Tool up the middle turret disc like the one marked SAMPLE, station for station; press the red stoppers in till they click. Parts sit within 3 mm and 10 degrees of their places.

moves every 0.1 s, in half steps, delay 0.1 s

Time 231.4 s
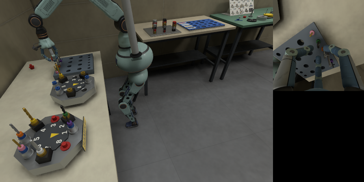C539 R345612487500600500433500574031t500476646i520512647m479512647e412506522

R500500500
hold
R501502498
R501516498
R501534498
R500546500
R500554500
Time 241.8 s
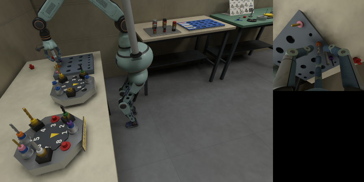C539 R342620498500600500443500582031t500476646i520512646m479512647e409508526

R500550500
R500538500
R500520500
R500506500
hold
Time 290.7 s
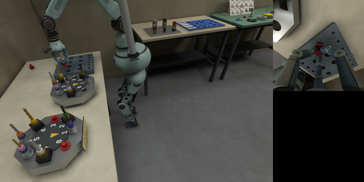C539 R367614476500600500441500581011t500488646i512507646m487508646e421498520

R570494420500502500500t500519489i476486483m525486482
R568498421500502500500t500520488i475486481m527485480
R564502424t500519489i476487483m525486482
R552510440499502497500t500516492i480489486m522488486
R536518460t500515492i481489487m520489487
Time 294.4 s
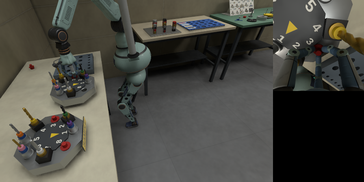C539 R390623449500600500443500582025t500479646i518510645m482511646e425502504

R497488501
R492466503
R473454516
R443456533499502502500
R419468546500502504500
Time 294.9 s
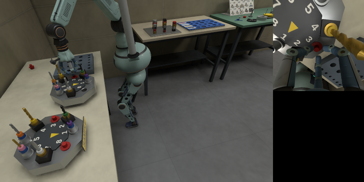C539 R387617450500600500443500582030t500476646i520511647m480511647e426500507

R409482553500502504500
R408494552499502506500
R408502552499504506500
R407504554498504508500
R407506554500504509500
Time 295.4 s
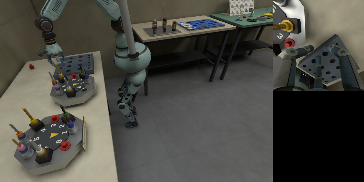C539 R364612464496600499445499584030t500477646i520511647m480511647e419501514

R407508554500504509500
R408508552498504508500
R407510554498504510500
R407508554499504511500
R407508554499504511500
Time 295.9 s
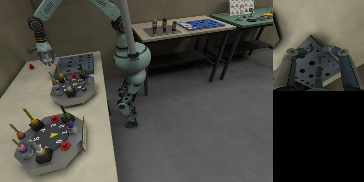C539 R338614479489599498449496586030t500477646i520511647m480511647e409506519

R408508552498504510500
R408508552498504510500
R407508554498502508500
R408508552498502508500
R408510552498504508500
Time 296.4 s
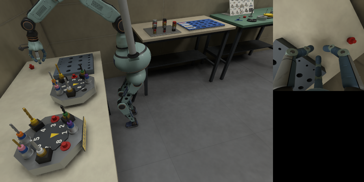C539 R313616493482598496452494587030t500477646i520511647m480511647e397516523

R407510554498504508500
R407512554498504508500
R408514552498502508500
R408518550498502508500
R421524543
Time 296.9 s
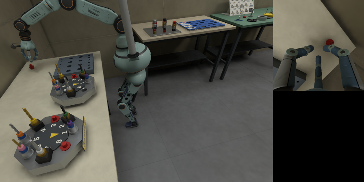C539 R287619508476597496455493589030t500477646i520511647m480511647e384533529

R441528532
R465526519500500504500
R485518508
R497510501
hold
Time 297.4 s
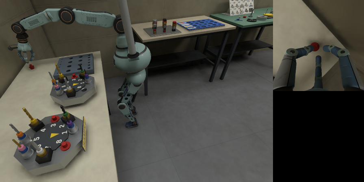C539 R274626516473596495456492589030t500477646i520511647m480511647e376552532

hold
hold
R503510499501500498500
R504522500500500496500
R503532499
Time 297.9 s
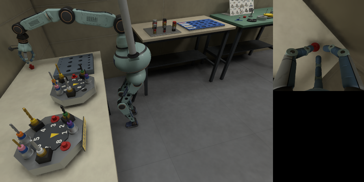C539 R274627516473596496456492589030t500477646i520511647m480511647e376552532

R500534500
R500528500
R500520500
R500512500
hold
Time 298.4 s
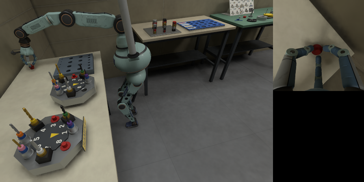C539 R275634515474597495456493589030t500477646i520511647m480511647e375557532

hold
Rt500505500i496497500m505497500
hold
Ri495497500m505497500
Rt500505500i495497500m506497499
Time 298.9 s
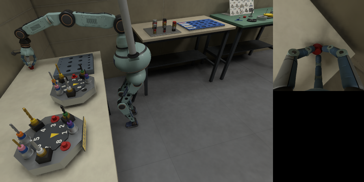C539 R275635515474597495456493589022t500481646i517509647m484509647e375557532

Rt500505500i495498500m505497500
Ri495497500m505497500
Rt500499500i500500499m502499500
Rt500509496i488492493m511494493
Rt500518491i478487485m521488485
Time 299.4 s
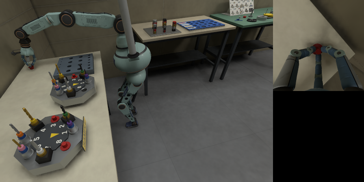C539 R275635515474597495456493589016t500483647i514508648m488507648e375557532

Rt500519490i477487485m521488485
R501496498t500517491i479488487m518489488
R503472497i480488487
R512446492m518488487
R532428479500496500500
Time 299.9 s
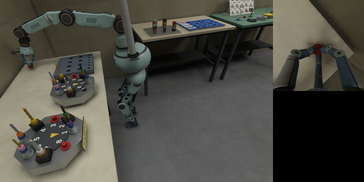C539 R275633515475597495456493589012t500485646i512508646m490506646e375555532

R552424465503490499500
R568432454503484497500t500517490i479486486m519488486
R575444447503482495500t500520489i477485483m522486484
R579454444503478495500t500522487i474484480m524485481
R582458441503476495500t500523486i473483479m525484480
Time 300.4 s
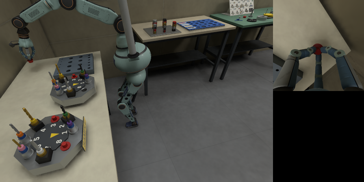C539 R291614504476597494445492583011t500485646i512507646m490506646e386530528

R584464442503474495500
R585468440503470495500i474483480
R585470440503468495500
R583470439503468495500
R583472439501466494500
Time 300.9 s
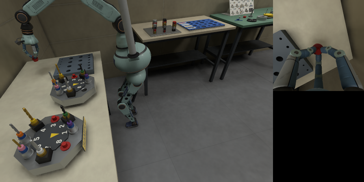C539 R314604487481598491425492565011t500485646i512507646m490506646e400513524

R583472439500464496500
R583470439500464496500
R585470440500464496500
R585470440500462496500
R583470439500462496500
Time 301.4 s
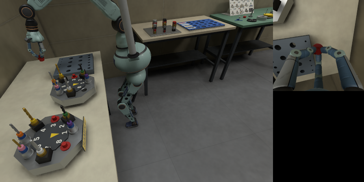C539 R337596471488598487407494537011t500485646i512508646m490506646e412502521

R583472439499464497500
R583472439497462497500
R582470441497462497500t500520488i477483483m522485483
R585470440497462497500t500522487i474482480m524483480
R585472440496464498500
